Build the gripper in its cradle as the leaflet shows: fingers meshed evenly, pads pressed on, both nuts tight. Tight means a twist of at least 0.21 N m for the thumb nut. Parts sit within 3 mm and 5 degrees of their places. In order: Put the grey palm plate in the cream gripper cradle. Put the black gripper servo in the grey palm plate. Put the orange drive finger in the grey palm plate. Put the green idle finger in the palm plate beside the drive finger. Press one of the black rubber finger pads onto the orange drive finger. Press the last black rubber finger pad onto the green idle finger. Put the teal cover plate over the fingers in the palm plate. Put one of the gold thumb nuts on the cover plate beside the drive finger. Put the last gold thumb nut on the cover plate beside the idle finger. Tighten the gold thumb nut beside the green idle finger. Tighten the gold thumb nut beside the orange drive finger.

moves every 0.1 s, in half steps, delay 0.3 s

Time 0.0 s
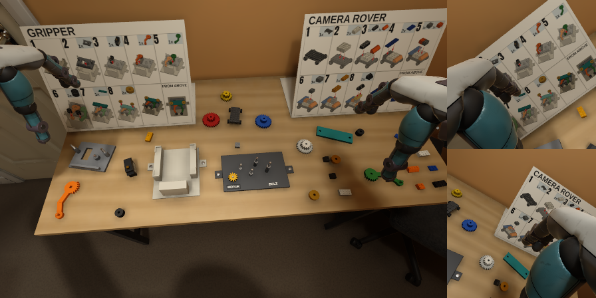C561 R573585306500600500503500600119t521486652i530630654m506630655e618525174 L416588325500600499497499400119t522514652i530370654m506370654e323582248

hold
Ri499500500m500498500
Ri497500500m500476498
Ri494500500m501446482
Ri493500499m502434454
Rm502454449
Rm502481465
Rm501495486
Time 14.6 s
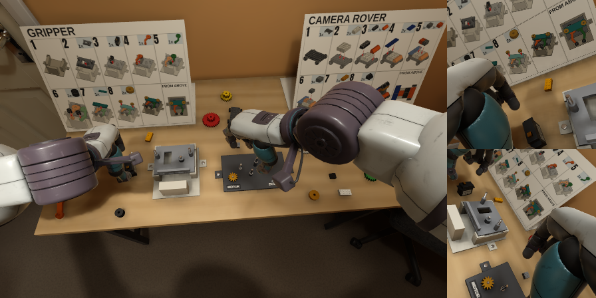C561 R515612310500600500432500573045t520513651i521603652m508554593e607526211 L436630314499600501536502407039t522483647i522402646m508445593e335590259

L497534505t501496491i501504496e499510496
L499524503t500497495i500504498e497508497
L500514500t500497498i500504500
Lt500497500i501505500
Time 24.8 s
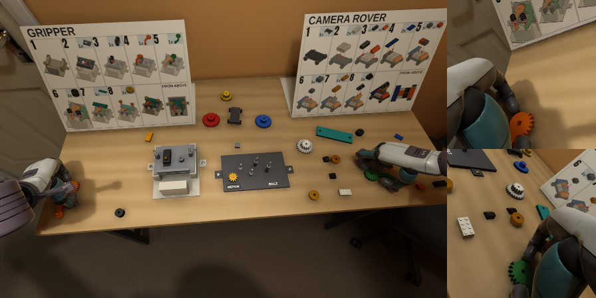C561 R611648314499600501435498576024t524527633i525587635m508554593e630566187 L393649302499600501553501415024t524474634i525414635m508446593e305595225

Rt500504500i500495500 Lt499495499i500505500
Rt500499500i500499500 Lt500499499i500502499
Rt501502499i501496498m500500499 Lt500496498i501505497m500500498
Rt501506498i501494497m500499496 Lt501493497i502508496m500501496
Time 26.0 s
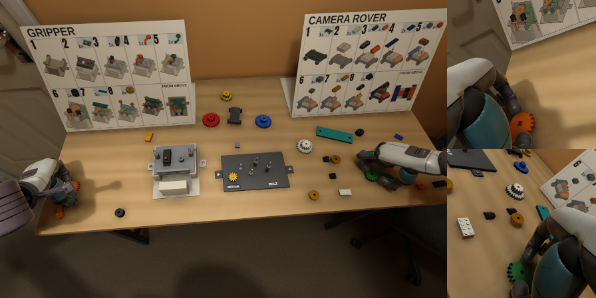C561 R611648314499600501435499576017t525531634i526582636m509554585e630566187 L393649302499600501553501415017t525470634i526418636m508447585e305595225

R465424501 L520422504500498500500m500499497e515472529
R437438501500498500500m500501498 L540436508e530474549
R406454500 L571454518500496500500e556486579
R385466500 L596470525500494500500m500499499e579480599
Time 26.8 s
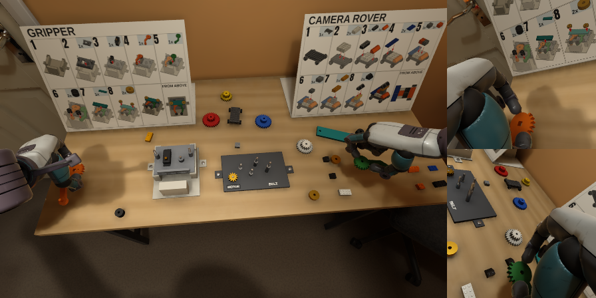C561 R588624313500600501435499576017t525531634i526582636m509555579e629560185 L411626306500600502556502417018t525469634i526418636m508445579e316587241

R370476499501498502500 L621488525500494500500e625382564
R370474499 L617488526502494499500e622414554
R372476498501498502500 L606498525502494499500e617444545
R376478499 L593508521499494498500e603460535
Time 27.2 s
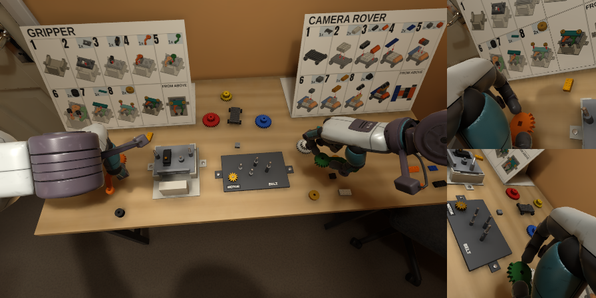C561 R561619312501600500434500575017t525531634i526582636m509556579e625549191 L437624312499600501560502420018t525469634i526418636m508445579e339566261

R391478501 L563518514e570480522
R410482499501498502500 L535532506
R430488499 L513536502502500499500
R450490501 L503532501
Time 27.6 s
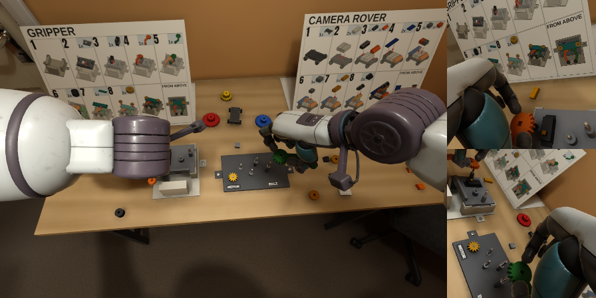C561 R537615312501600500433500574017t525531634i526582636m509556579e616535202 L457624317498600501563502423018t525469634i526418636m508445579e364551271

R475496500 L500520500
L500506500
hold
hold
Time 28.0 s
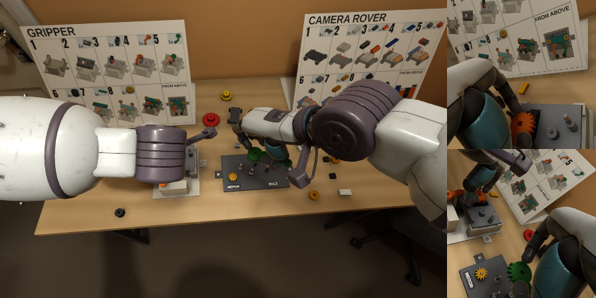C561 R521612312501600500432500574017t525531634i526582636m509556579e609526209 L461631318498600501564502423018t525469634i526418636m508445579e370553274

hold
L499504503497500499500
L499506503497498499500
L498508501
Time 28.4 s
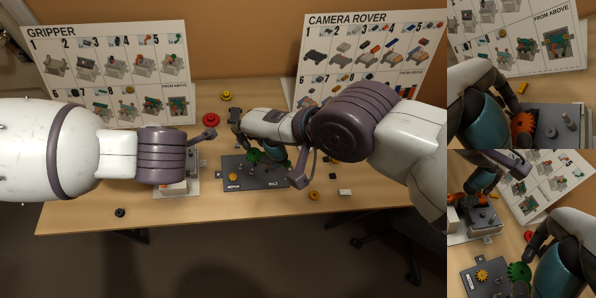C561 R520612311500600501432499574017t525531634i526582636m509556579e608526209 L462632318499600502564502423018t525469634i526418636m508445579e369554274

R500500500 L500508500
L500508500
L500508500
L500510500
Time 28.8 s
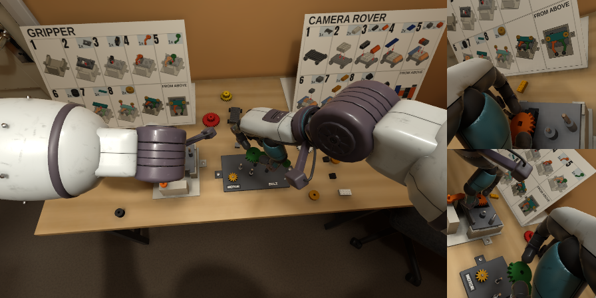C561 R520612311500600501432499574017t525531634i526582636m509556579e608526209 L461633318499600501565501424018t525469634i526418636m508445579e369555274

L500510500
hold
L500510500
hold
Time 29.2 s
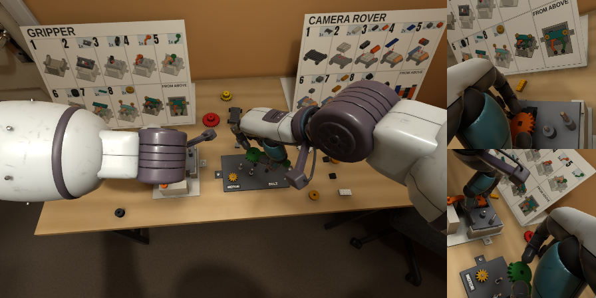C561 R520612311500600501432499574017t525531634i526582636m509556579e608526209 L461634318499600501564501424018t525470634i526418636m508445579e369556274

L501502502500500500500
hold
L500502500
hold
hold
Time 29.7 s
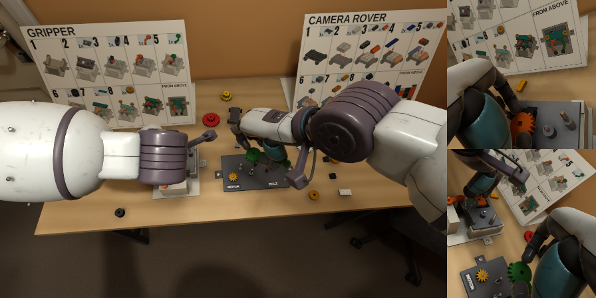C561 R520612311500600501432499574017t525531634i526582636m509556579e608526209 L461634318498600501564502424018t525470634i526418636m509445579e370556275

hold
L500504500497500499500
hold
L500506500
hold
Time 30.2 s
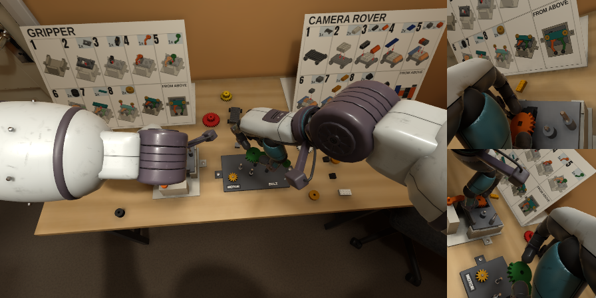C561 R520612311500600501432499574017t525531634i526582636m509556579e608526209 L461634318499600501564502424018t525469634i526418636m509445579e370556275

hold
L500504500t499497498i500505498
Lt499500500i500501500
L500502500t500501500i500499500
hold
Lt500502500i500498500
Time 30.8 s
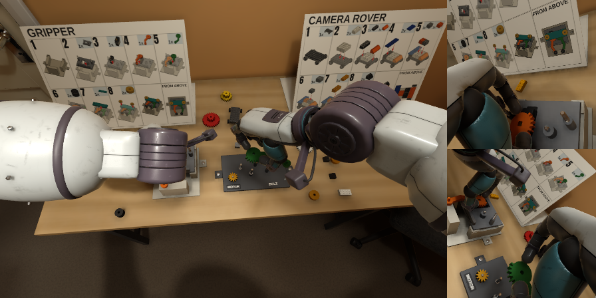C561 R520612311500600501432499574017t525531634i526582636m509556579e608526209 L461634318499600501564501424018t525469634i526418636m509445579e370556275

L499500498t500502500i500498500
L499496498t500505500i499495500m500500501
L500490500t500507502i499491499m500500503
L500480500t497509507i498489504m500502510
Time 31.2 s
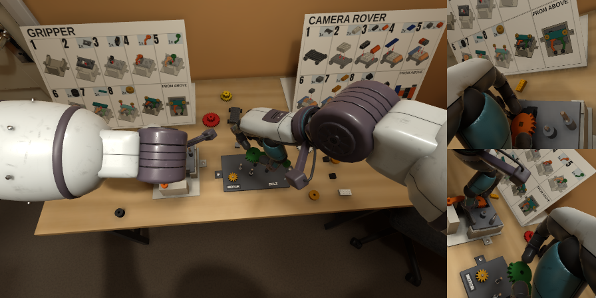C561 R520612311500600501432499574017t525531634i526582636m509556579e608526209 L461634318499600500564501424019t525470634i526417636m509445579e369556275

L500468500t496505506i498492505m500502510
R494502502500508500500 L497450497500508500500t499502502m500500509
R487504504500516500500 L492440494500516500500i499500501e475462481
R475506506500528500500 L481448487500530500500t501499499m500499503
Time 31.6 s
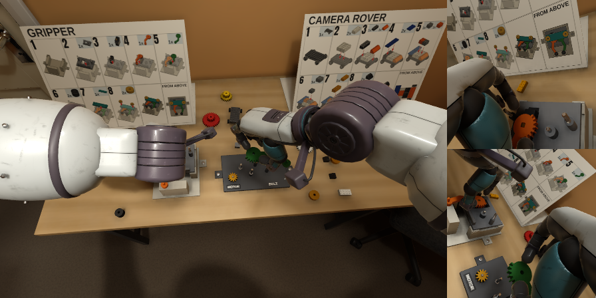C561 R520612311500600501432499574017t525531634i526582636m509556579e608526209 L461632318499600500564501424031t524478637i525407637m509445583e369555274

R467508508500540500500 L473464479500544500500
R463508509502544499500e411406524 L471478480499548498500
R463510509501544497500e431440528 L471488482497548499500
R465512509501544497500e458480534 L475492481498546501500
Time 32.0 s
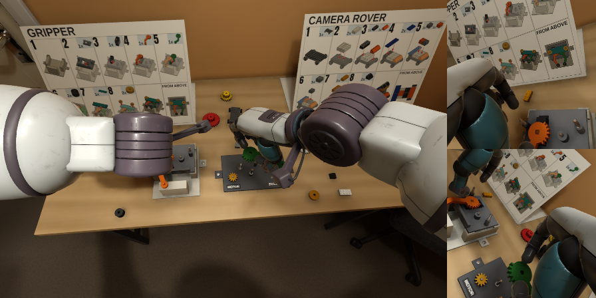C561 R518613312499600500442499581017t525531634i526582636m509556579e603519210 L460621317499600500555501416035t523480639i523404641m509446592e363549270

R462514514502550499500e476512550 L474490479500554500500
R454516514502558499500e481534567 L467486475499564498500
R448514516502562499500e476546579 L460484473497566499500
R448514514503560497500e472550584 L458488473497566499500
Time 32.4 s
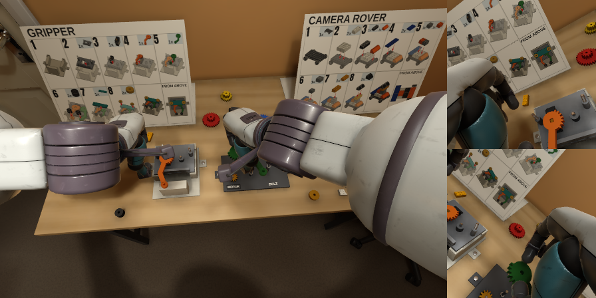C561 R510615314500600500471500596017t525531634i526582636m509556579e589507216 L453618312499600500522500402034t523480639i523404641m509445593e348549262

R458512513503552497500e468550579 L466488477497558497500
R466512511501544497500e471548570 L473490481497550497500
R475510508500534500500e477544555 L481494485497538499500
R481508506500524500500e484540543 L486494488499528498500
